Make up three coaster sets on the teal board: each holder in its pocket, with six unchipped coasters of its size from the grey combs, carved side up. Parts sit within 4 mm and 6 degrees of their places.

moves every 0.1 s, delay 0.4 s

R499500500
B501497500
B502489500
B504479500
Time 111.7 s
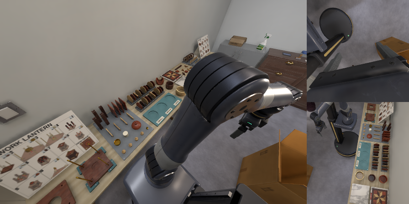C547 R605616311500600500574500567110e530529285 E458547

B507469500
B509460500
B510451500
R501500502 B511445500
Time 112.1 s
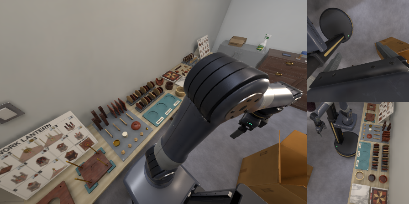C547 R605616311500600500574500567110e530529285 E458547

B513439500
B514437500
B514434500
B514434500
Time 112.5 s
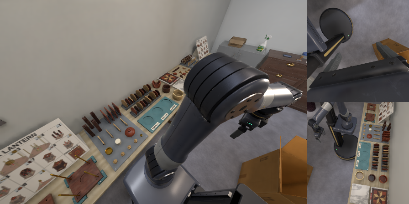C547 R605616311500600500574500567110e530529285 E458547

B513437500
B512441500
B511446500
B510453500
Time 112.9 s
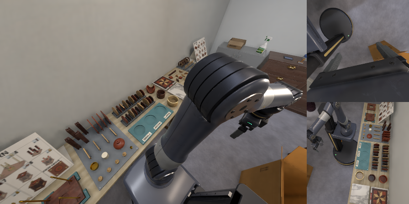C547 R605616311500600500574500567110e528529282 E458547

B509461500
B507471500
B504480500
B502490500
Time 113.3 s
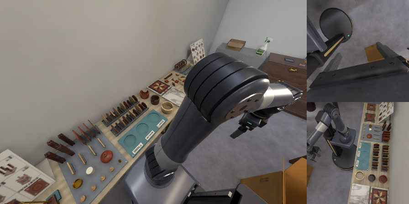C547 R605616311500600500574500567110e530529284 E458547

hold
hold
hold
hold
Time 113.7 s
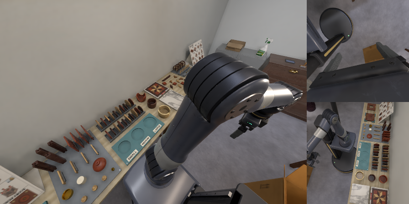C547 R605616311500600500574500567110e529529284 E458547

E506502
E527509
E558519
E586529
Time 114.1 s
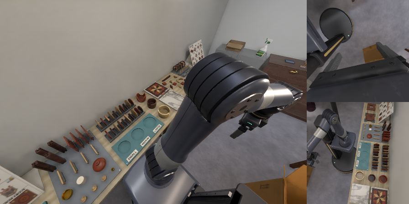C547 R605616311500600500574500567110e530529285 E458547

E600533
E592531
E565522
hold
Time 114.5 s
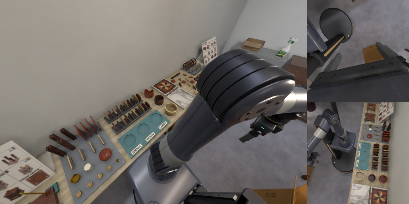C551 R619615290500600500586500552110e540528279 E469551

hold
hold
hold
hold
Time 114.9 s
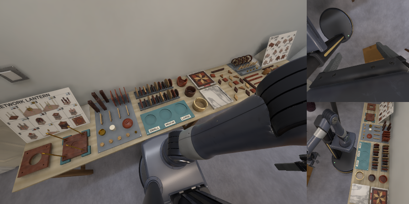C557 R632613251500600500598500521110e554526265 E487557

hold
R497503512500499500460
R494507524500497500460
R491511535500495500460
R489513541500494500460
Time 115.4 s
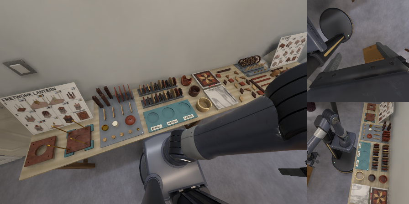C557 R632613249500600500598500520110e554526265 E488557

R488514545500494500460
R489514545500494500460
R490515545500494500500
R490516544501494500500
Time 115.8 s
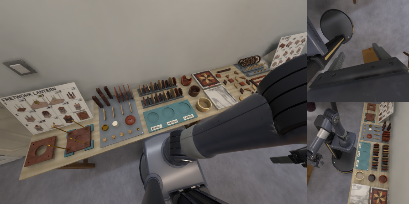C557 R629617263500600500596500526080e552525268 E488557

R489516544501494500500
R489515545501494500500
R489514543500494500500
R490514543500494500500
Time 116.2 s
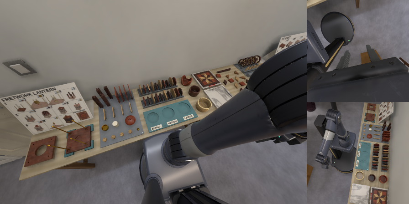C557 R625624282500600500594500535044e551525272 E488557

R490514543501494500500
R489515543501494500500
R490515543501494500500
R490515544501494500500
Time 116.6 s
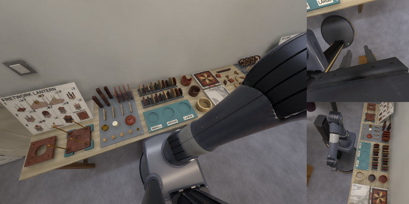C557 R620630301500600499590500543040e554526277 E488557

R489516543501495500500
R487518541500495500500
R484523535500496500500
R480527531501496500500
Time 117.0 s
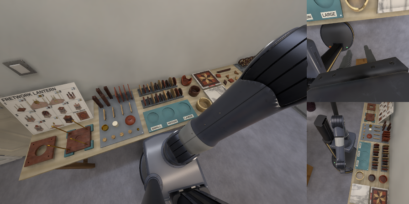C557 R616637320500600500586500551040e558528285 E488557

R478530528501497500500
R478532527501498500500
R477532526501498500500
R478530525500497500500
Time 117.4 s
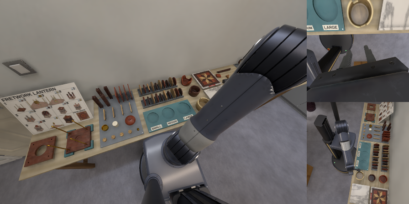C557 R609647336500600499582500557040e562532295 E488557

R483524520
R489516514501499500500
R495508506
R498502501
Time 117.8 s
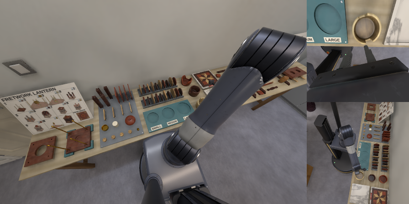C557 R599661348500600499580500560040e564537307 E488557

hold
hold
hold
hold
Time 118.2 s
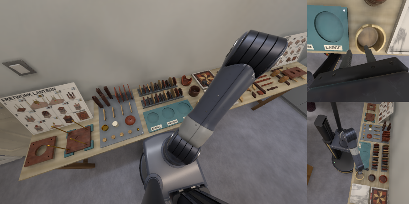C558 R596666351500600500579500561040e565540311 E488557

R500506500
R500514500
R499522500500499500500
R498525499
R498527499
R499526499
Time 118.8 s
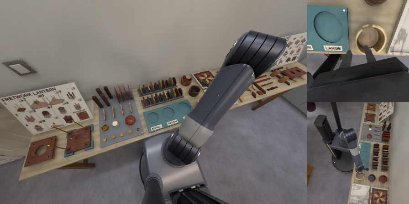C558 R596669352500600500579500561040e566541312 E488557

R499521499
R499514499
R499506500500499500500
hold
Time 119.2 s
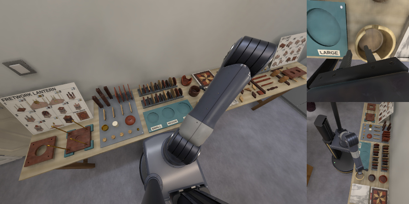C558 R595679351500600500579500562040e569546317 E488557

R500499499500500500500
R500499499
hold
hold
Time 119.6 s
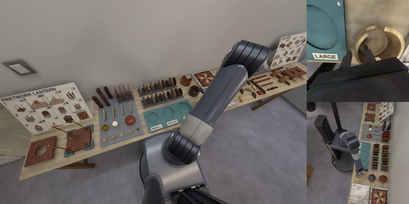C558 R595684351500600500578500562040e572550321 E488557

R499499500500500500460
hold
R500500499
hold
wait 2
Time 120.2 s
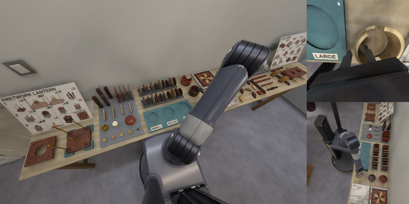C558 R595684351500600500579500562035e572550321 E488557

hold
hold
hold
hold
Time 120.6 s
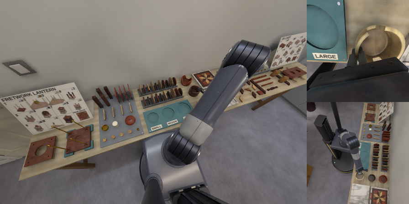C558 R595684351500600500579500562008e572550321 E488557

R500491500
R499482500
R495478499500501500500
R490479499500502500500
R481486499501505500500
R472494498500507500500
